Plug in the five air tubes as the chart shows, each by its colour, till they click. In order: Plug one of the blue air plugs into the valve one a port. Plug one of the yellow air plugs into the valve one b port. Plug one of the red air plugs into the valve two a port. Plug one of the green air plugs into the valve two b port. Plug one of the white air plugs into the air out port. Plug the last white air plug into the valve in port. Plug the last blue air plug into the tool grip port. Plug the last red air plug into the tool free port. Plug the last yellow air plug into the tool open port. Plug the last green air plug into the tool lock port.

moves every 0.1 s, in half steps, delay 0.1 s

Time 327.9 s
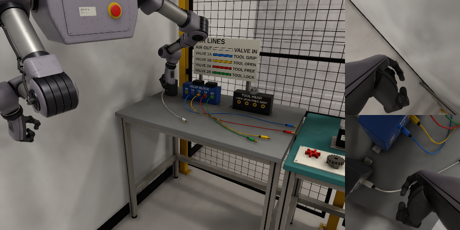C523 R479613631431563534549576458005t515532609i522561609m505543574r489540566l473537560e531521561 L367609473539555573552421532005t516468608i522439609m505456574r489460566l473463560e429548399

R456496414501460496500
R456496416505460497500
R455496418507462497500
R454496416506462499500
R453496411508462502500
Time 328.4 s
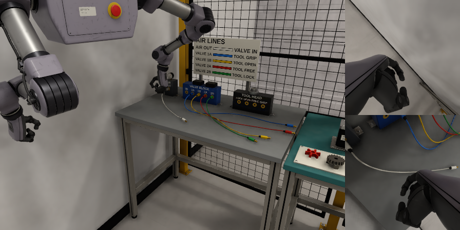C523 R467612608425565511563576482005t515532609i522561609m505543574r489540566l473537560e536515559 L367609473539556573552421532005t516468608i522439609m505456574r489460566l473463560e429548399

R454496405509462504500
R455496401513464507500
R457496400512468509500
R458496398514470511500
R460496398514470511500
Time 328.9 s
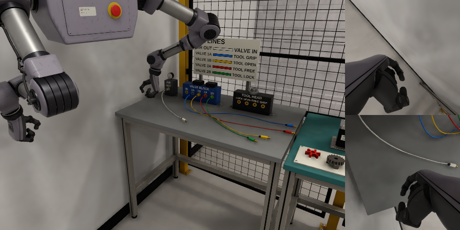C523 R456611581420560494559580510005t515532609i522561609m505543574r489540566l473537560e540525540 L367609473539556573552421532005t516468608i522439609m505456574r489460566l473463560e429548399

R460498398514472511500
R455496399516472512500
R453498401516472512500
R453498403514472509500
R451496402513470505500
